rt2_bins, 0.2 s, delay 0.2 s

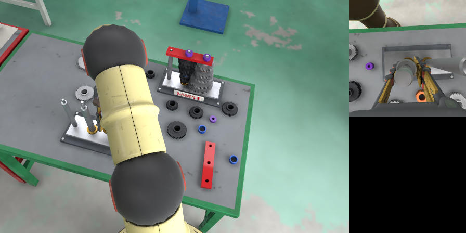R 461 357 93, -34 -2 -94, -3 100 0, 40. Base. Camera 19 27 1007, 53 9 -85, 29 -96 7

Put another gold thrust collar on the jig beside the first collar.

0 128 128 123 128 127 128 148 128 128 128
